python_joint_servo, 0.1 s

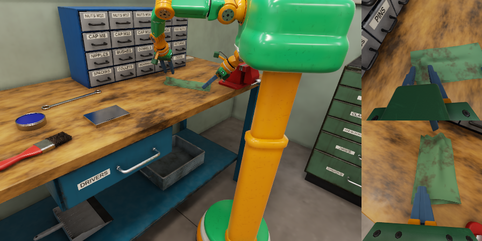R joints 44 -6 -96 82 -154 46 28, 271 211 897, 20 64 -74, 96 -29 0, 0. L joints 19 96 -59 89 138 -26 -60, 350 395 946, 51 -22 -83, -35 -93 3, 30. Torso joints 899. Camera -830 361 1293, 88 -3 -48, -1 -100 4
right.servo_j([0.772, -0.101, -1.671, 1.438, -2.685, 0.799, 0.489])
right.gripper.move(0.000)
left.servo_j([0.324, 1.673, -1.024, 1.560, 2.405, -0.455, -1.051])
left.gripper.move(0.030)
torso.move(0.899)

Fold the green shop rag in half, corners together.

right.servo_j([0.773, -0.105, -1.672, 1.430, -2.680, 0.799, 0.487])
left.servo_j([0.303, 1.726, -1.017, 1.647, 2.354, -0.398, -0.989])
